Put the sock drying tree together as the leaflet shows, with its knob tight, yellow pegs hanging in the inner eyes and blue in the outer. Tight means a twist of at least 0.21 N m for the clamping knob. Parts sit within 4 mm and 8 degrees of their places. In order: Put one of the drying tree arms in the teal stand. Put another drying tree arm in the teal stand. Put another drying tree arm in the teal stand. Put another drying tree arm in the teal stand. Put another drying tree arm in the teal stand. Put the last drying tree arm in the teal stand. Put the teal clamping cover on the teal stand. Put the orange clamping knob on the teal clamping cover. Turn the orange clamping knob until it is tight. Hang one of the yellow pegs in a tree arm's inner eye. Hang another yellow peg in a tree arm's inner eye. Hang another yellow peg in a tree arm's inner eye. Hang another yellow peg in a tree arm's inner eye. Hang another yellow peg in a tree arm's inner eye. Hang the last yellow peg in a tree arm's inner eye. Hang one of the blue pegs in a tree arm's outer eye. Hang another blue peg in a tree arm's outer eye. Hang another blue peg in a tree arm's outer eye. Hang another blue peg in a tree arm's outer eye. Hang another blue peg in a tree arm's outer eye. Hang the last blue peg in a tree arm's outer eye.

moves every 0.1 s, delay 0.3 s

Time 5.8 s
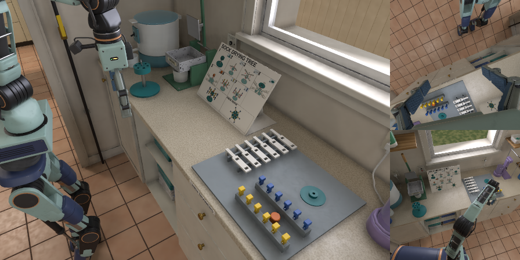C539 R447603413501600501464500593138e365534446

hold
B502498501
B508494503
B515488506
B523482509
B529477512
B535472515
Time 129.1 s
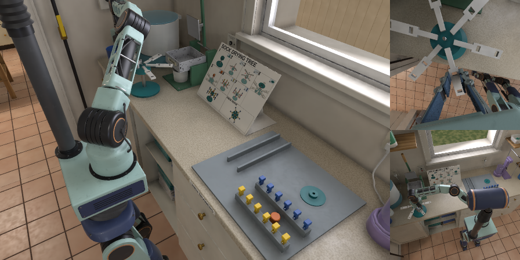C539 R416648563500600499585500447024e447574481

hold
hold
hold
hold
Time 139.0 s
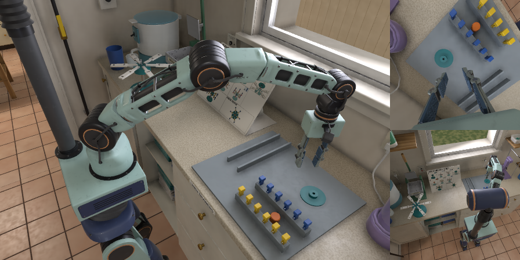C539 R593659406498600501400498498046e507569397

R511528493
R508520495
R505513497
R502508498
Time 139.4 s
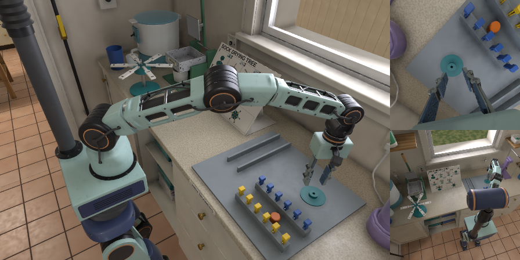C539 R600674400498600501400498498046e514583395

R501505499
R501502499
R501501499
hold
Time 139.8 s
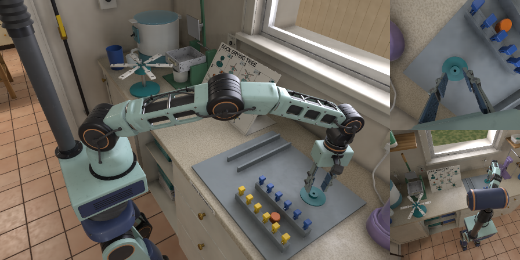C539 R602680399499600501400499498046e517589395

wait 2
R500504500
R500509500500500499500
R500511500
R499510499
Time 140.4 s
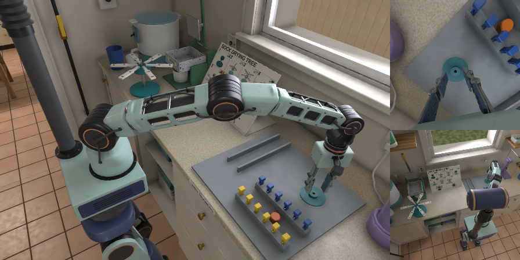C539 R602680399499600501400499498046e517589395

R499509499
R499507499
R500504500
hold
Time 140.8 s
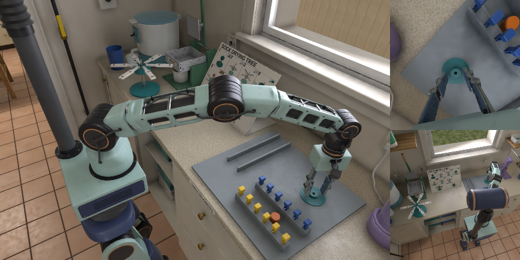C539 R602684399500600501400500498046e517590395

hold
hold
R500500500500500500460
R500500500500500500460
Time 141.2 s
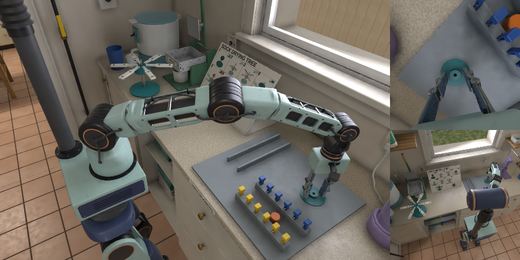C539 R601686399500600501400500498046e517591394

R500500500500500500460
R500500500500500500468
hold
hold
hold
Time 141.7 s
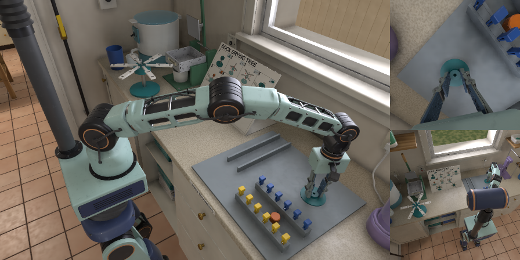C539 R601686399500600501400500498029e517591394

hold
R500494500
R500487500
R498480500
R495476501
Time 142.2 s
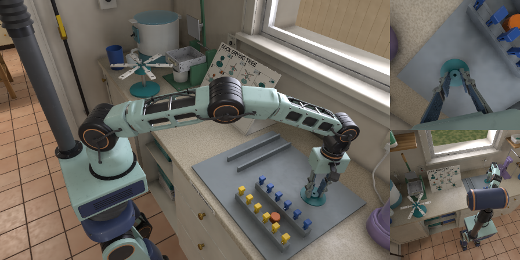C539 R601686399500600501400500498029e517591394

R488473502
R480472504
R475474504
R473478505
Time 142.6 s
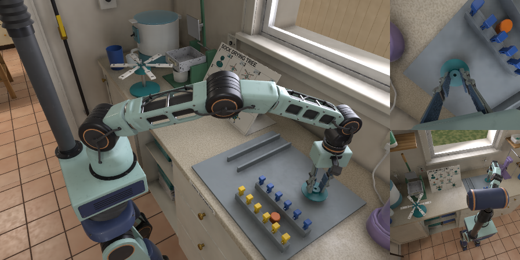C539 R601678399500600501400500498029e515586394

R476482505e482473496
R482485503e486480496
R490492501e492490498
R497498501e498498500
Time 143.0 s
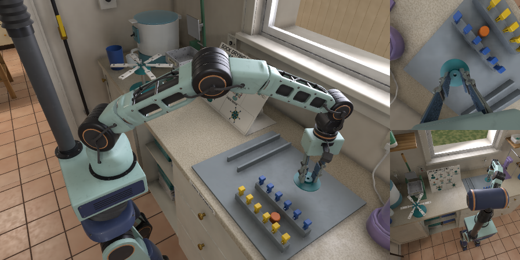C539 R591667401501600501400501498029e507570394

Re500501500
hold
B500501500
B500504500
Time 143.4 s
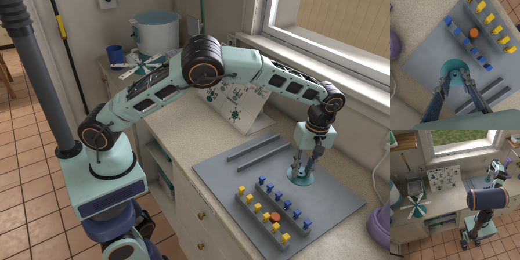C539 R586663402500600501400500498029e503564393

B500511500
B499518500
B499524501
B499529501
